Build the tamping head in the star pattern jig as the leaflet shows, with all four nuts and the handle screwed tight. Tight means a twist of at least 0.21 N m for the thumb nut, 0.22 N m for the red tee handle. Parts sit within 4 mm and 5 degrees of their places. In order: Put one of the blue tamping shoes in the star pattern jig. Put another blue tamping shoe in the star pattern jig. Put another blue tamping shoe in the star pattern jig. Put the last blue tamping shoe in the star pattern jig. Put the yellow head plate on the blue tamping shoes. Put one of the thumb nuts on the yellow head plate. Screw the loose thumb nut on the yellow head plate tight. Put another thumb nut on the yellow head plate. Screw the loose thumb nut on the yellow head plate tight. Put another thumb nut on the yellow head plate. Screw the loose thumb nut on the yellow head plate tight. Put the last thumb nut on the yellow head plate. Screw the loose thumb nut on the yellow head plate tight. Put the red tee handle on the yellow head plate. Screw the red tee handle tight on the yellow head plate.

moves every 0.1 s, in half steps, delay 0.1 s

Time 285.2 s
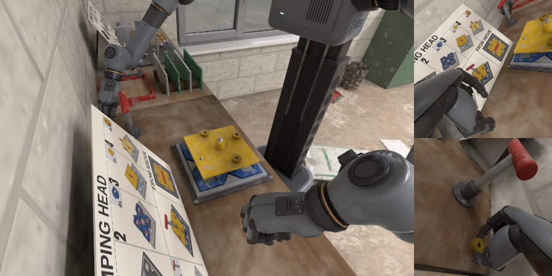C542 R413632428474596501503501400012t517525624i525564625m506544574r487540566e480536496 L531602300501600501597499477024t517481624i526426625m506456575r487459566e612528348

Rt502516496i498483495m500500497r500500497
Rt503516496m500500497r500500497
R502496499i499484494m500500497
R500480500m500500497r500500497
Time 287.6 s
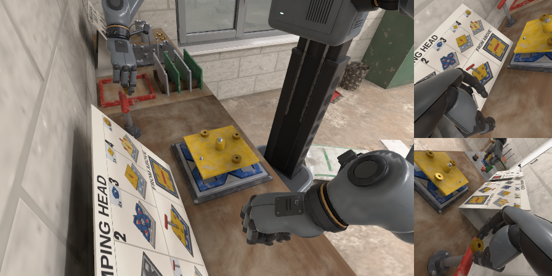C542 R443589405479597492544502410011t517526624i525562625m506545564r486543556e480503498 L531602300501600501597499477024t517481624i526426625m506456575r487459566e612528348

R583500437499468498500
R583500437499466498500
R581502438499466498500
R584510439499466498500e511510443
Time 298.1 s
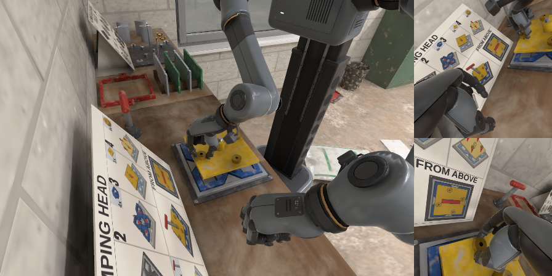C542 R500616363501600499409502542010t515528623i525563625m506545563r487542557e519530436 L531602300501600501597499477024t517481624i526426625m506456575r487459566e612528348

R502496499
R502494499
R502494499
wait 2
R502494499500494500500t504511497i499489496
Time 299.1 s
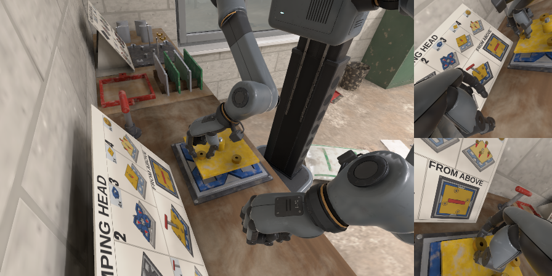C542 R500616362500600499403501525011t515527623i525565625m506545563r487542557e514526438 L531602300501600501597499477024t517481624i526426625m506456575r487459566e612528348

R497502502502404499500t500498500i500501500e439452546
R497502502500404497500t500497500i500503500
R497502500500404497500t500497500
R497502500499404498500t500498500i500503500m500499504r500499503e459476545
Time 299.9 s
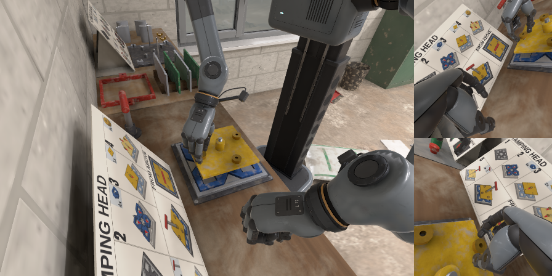C542 R500615364501600501465501406018t516522623i526570625m506545569r487541561e493512456 L531602300501600501597499477024t517481624i526426625m506456575r487459566e612528348

R498502497499404498500m500499505
R499500496499404498500r500500502e531512462
R501496494499406498500e520552471
R502500499502418499500e514576482 Le501500502
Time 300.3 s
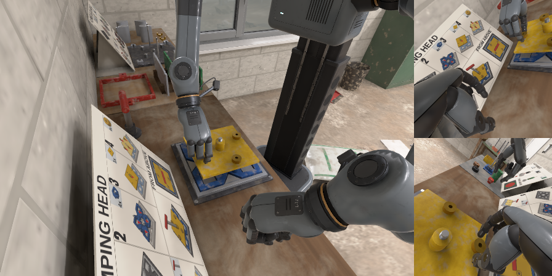C542 R499615363500600501538501407018t516522623i526570625m506544575r487540566e498511452 L531602300501600501597499477024t517481624i526426625m506456575r487459566e612528348

R496502501502430499500
R497504502502440499500
R503502500502464499500
hold
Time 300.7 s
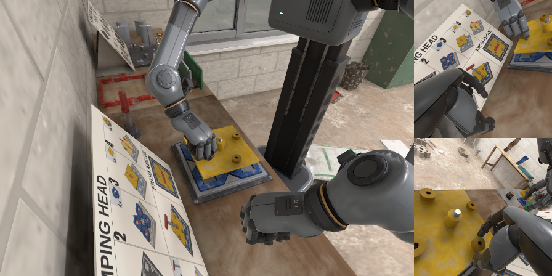C542 R498616363499600501581501442018t516522623i526570625m506544575r487540567e503527447 L530602300501600501597499477024t517481624i526426625m506456575r487459566e612528348

R502498499
hold
hold
hold
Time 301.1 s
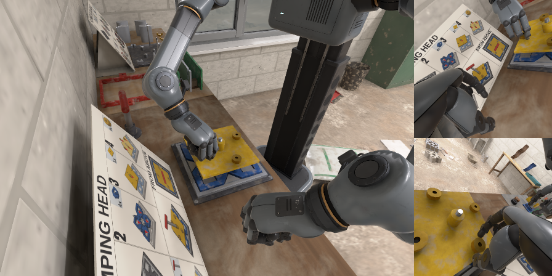C542 R498616363500600502584501446018t516522623i526570625m506544575r487540567e505530446 L531602300501600501597499477024t517481624i526426625m506456575r487459566e612528348

R500502500
hold
R498502501
hold
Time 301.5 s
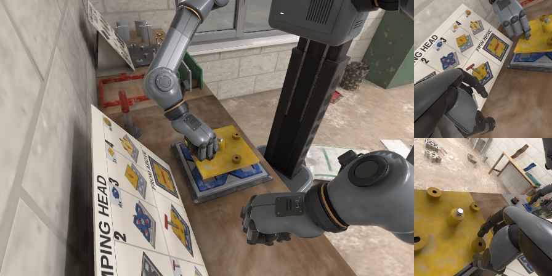C542 R498616363500600502584501446018t516522623i526570625m506544575r487540567e505531446 L531602300501600501597499477024t517481624i526426625m506456575r487459566e612528348

hold
hold
R500500500500504500500t501505500i500495500
R500500500500508500500t501510500e490490510
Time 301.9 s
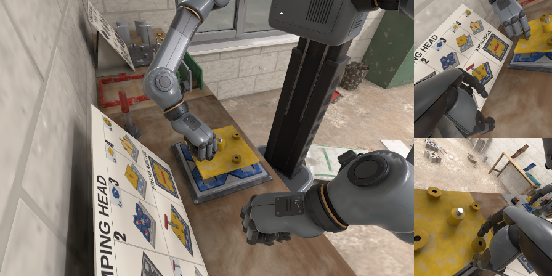C542 R498616363500600502584501445018t516522623i526570625m506544575r487540567e505531446 L531602300501600501597499477024t517481624i526426625m506456575r487459566e612528348

R500500500500518500500i499495500e479482519
R498500501500532500500t500498501i500499500
R498498501498556501500t501504499i499492498m500500499r500500499
R498500501498580501500t502511497i499485495m500500497r500500497
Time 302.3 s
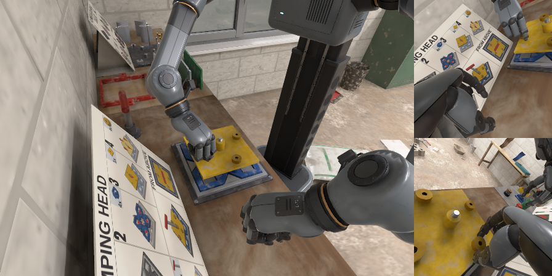C542 R498616363500600502571501430012t516526624i525567625m506544575r487540567e500526449 L531602300501600501597499477024t517481624i526426625m506456575r487459566e612528348

R500498503500594500500t502517494i498481493
R501498504500602500500t503517495i499484494m500500497r500500497
R502498503500606500500t504518495i498483495m500500497r500500497
R501496502497606500500t506518495m500500497r500500497
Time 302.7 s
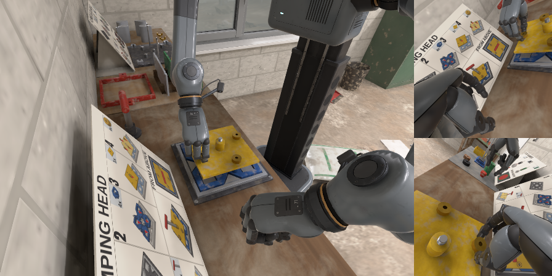C542 R499616363501600502516502401009t514528623i525563624m506544572r487540564e494513455 L531602300501600501597499477024t517481624i526426625m506456575r487459566e612528348

R501496502498606501500m500500497r500500497e527476473
R501496502501608502500t507519495i499485494m500500497r500500497e518512478
R502498503503608500500
R504498502501606502500t508520495m500500497r500501498
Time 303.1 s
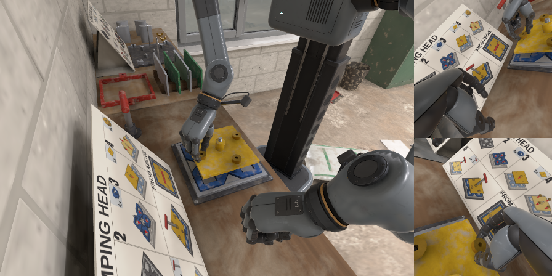C542 R499616363503600499431502427009t513527623i525562625m506544568r487540559e499508451 L531602300501600501597499477024t517481624i526426625m506456575r487459566e612528348

R504498499502608503500e544550455
R506498498501606502500
R506498498501602502500t508519495m500501498r500501498
R505498496501596502500
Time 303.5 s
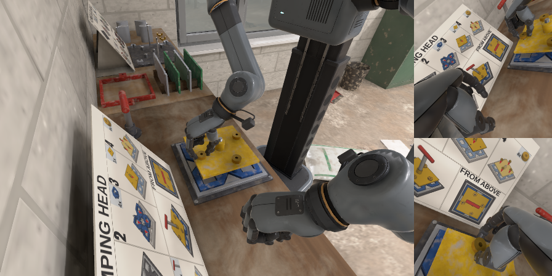C542 R500616363502600498400502499009t514527623i525563624m506544565r487541558e507518442 L531602300501600501597499477024t517481624i526426625m506456575r487459566e612528348

R505498496500578500500
R503498498500538500500
hold
R499498496500502500500
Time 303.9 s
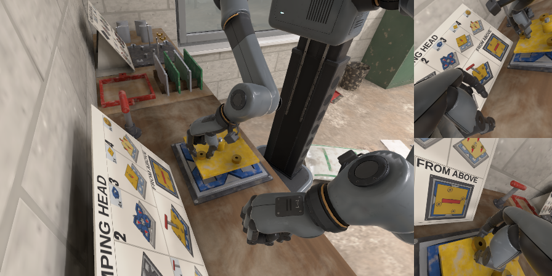C542 R500616363501600499409501542009t515528623i525564625m506545564r487542556e519529436 L531602300501600501597499477024t517481624i526426625m506456575r487459566e612528348

R499498496
hold
R500500500500500500500
hold
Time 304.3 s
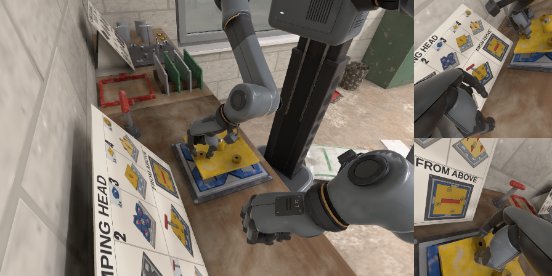C542 R500616363501600499409501542009t515528623i525564625m506545564r487542556e520530436 L531602300501600501597499477024t517481624i526426625m506456575r487459566e612528348

hold
hold
R500500500
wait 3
R499498498500494500500t505514496i499487496r500501500
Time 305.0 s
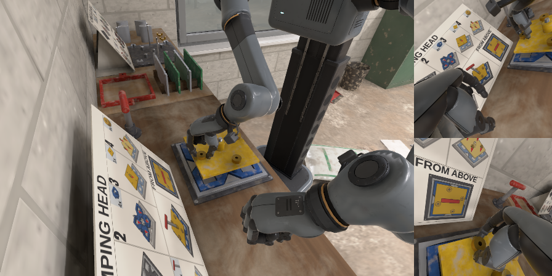C542 R500616363501600499409501542009t516528623i525564625m506545564r487542556e520530436 L531602300501600501597499477024t517481624i526426625m506456575r487459566e612528348

R499498496498482501500t502505499i500496499r500501500
R496498495498452501500t500499500i500501500r500499500
R495498497500420500500t500499500i500501500r500499500
R496498498499406498500t500498500i500501500e431442542
